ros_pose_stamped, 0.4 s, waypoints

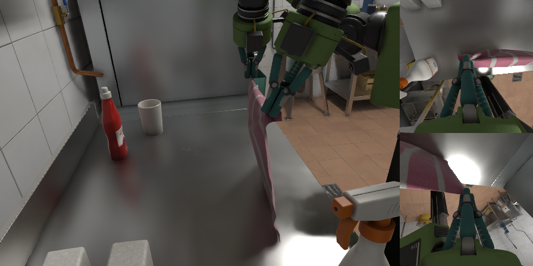R 275 -376 264, -28 -20 -94, 14 -98 17, 5. L 474 -211 278, 24 -32 -92, -42 -89 20, 4. Camera 888 3 476, -65 -60 -46, -65 76 -7
right_pose: {position: {x: 0.2745, y: -0.3756, z: 0.2636}, orientation: {x: 0.983, y: 0.059, z: -0.146, w: 0.094}}
right_gripper: {position: 0.0046}
left_pose: {position: {x: 0.4743, y: -0.2107, z: 0.2783}, orientation: {x: 0.959, y: -0.195, z: 0.152, w: 0.136}}
left_gripper: {position: 0.0036}

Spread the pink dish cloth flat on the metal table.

right_pose: {position: {x: 0.3051, y: -0.4163, z: 0.2078}, orientation: {x: 0.983, y: 0.060, z: -0.147, w: 0.096}}
right_gripper: {position: 0.0067}
left_pose: {position: {x: 0.5049, y: -0.2511, z: 0.2223}, orientation: {x: 0.959, y: -0.195, z: 0.156, w: 0.137}}
left_gripper: {position: 0.0000}
